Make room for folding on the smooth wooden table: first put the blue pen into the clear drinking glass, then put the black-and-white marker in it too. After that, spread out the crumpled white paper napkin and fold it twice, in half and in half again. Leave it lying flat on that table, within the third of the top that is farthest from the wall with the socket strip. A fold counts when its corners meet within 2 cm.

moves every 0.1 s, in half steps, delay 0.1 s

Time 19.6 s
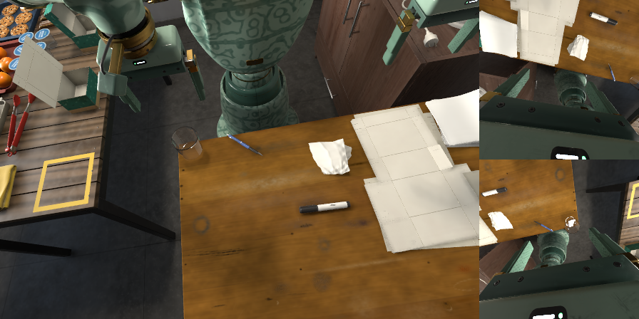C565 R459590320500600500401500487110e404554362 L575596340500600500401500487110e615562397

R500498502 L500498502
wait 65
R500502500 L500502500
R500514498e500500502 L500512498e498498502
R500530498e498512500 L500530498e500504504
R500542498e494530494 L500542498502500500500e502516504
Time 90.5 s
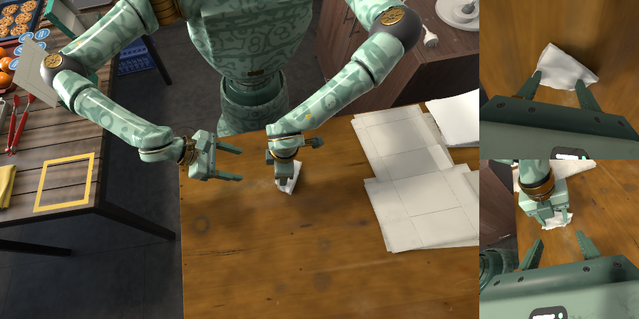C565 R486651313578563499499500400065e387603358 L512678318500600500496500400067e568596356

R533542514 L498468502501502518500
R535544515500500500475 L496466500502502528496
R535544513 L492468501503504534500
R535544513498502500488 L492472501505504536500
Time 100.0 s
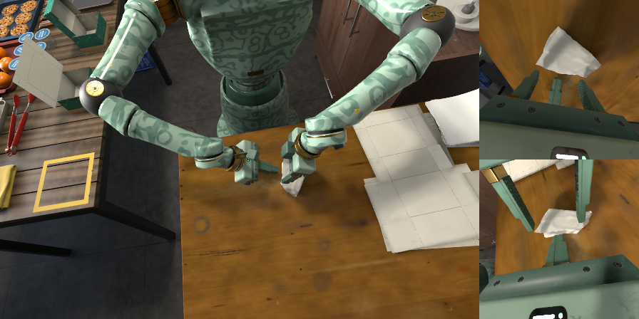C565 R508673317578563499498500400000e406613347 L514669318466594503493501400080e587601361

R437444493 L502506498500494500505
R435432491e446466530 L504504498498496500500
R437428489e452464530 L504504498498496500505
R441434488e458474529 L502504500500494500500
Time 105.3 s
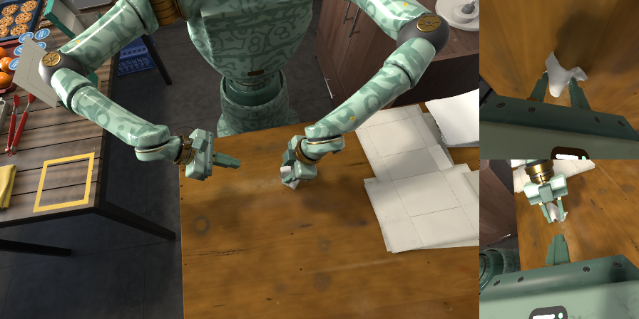C565 R484649313578563499498500400000e386603358 L515677316466594499501499400045e588605361

L500472500503504510500
L502478500501504512523
L504486500501504512500
L506492500501504512512
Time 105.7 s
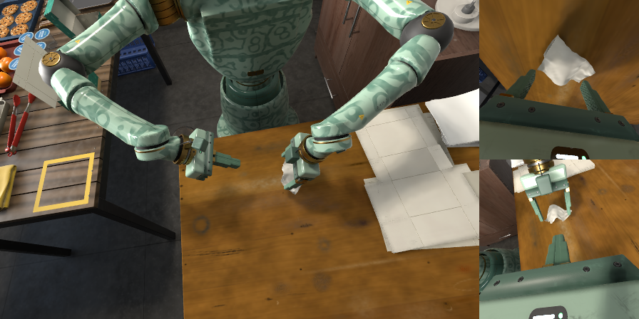C565 R484649313578563499498500400000e386603358 L515672316460592501498500400097e590605362

L506496500503504510500
L506496498503502508500
hold
hold
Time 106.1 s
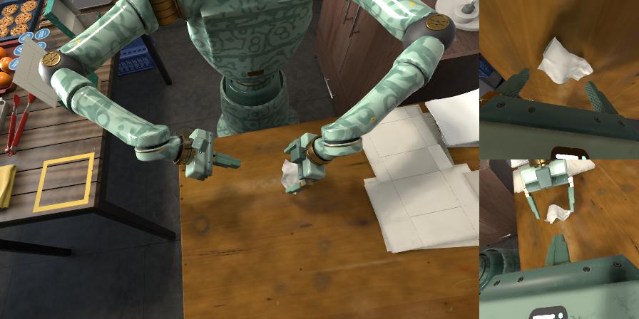C565 R484649313578563499498500400000e386603358 L516671316453588503496501400109e593608364

hold
hold
L498504500498500496500
L496506500498500494500
L494508498497500492500
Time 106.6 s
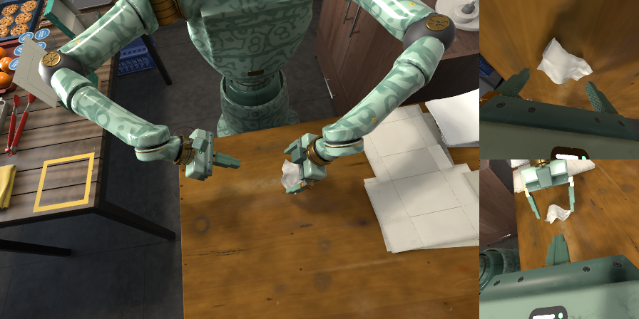C565 R484649313578563499498500400000e386603358 L516671315454589503496501400109e592608364

L494512496497500490500
L496518498497500492500
L498522500
L500518500
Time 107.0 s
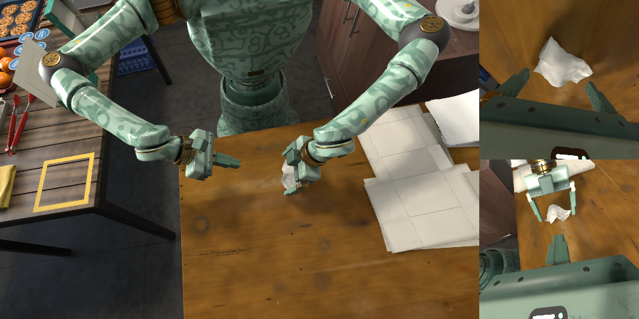C565 R484649313578563499498500400000e386603358 L515674315459591502496500400109e589607362

L500512502500500500486
L500506502
L502502502500500500473
hold
